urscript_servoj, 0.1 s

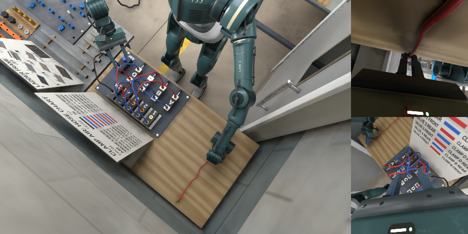R joints 96 47 -80 115 94 -64 10, 461 -66 335, 31 53 -79, 87 -50 0, 44. L joints 70 42 -120 36 110 -105 -10, 351 490 21, -79 0 -62, 0 -100 0, 12. Torso joints 486. Base. Camera 640 366 1208, -15 -12 -98, -62 79 0
servoj([1.6756, 0.8266, -1.4010, 2.0065, 1.6352, -1.1094, 0.1702]) # right
rq_move(152) # right
servoj([1.2277, 0.7261, -2.1009, 0.6210, 1.9187, -1.8256, -0.1712]) # left
rq_move(227) # left
set_torso([0.486])
set_base([0.000, 0.000, 0.0000])

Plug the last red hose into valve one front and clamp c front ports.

servoj([1.2672, 0.7512, -2.0948, 0.6624, 1.9092, -1.8462, -0.1522]) # left
rq_move(254) # left
set_base([0.000, 0.000, 0.0004])
